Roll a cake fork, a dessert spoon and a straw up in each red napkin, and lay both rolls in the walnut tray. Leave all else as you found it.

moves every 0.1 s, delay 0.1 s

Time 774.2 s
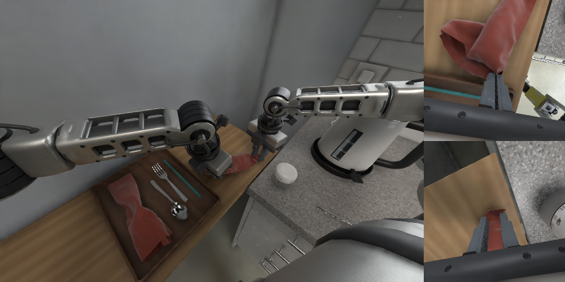C545 R539609339496600497558500419020e601534307 L500597314516597516572500430002e423543282 E478545

R500503500
R500503500
R500503500
R500504500
R500504500500500500496
R500503501
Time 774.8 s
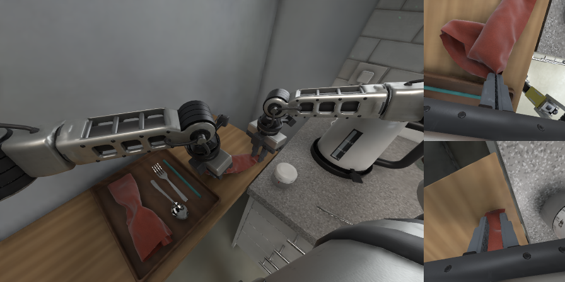C545 R539610340496600497558500419020e601534307 L500597314516597516572500430002e424543282 E478545

R500503501499500500493
R500503500
R500503500
R500503501
R500503501500500500497
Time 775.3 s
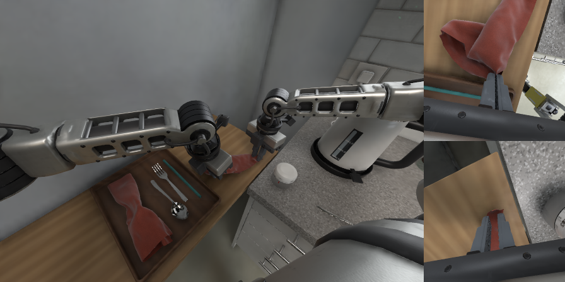C545 R538610340496600497558500419013e601534308 L500597314516597516572500430002e424543282 E478545

hold
R500503500500500500497
R500503501
R500504501499501500504
R500503501
